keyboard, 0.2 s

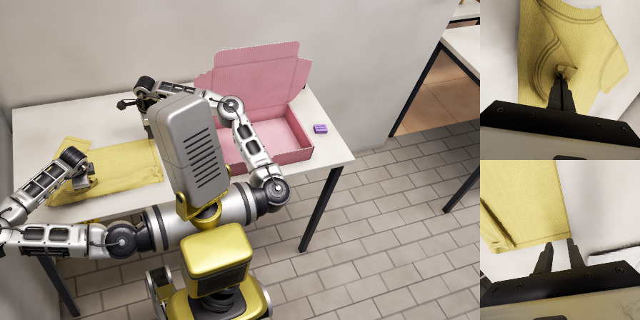R -219 1135 1044, 0 100 0, -32 0 95, 27. L -412 1165 839, -12 93 34, -30 -36 88, 2. Base. Camera 1196, 7 77 64, 100 -9 0

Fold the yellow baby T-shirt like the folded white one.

L> a1 r7 w2 k6 l2 x2
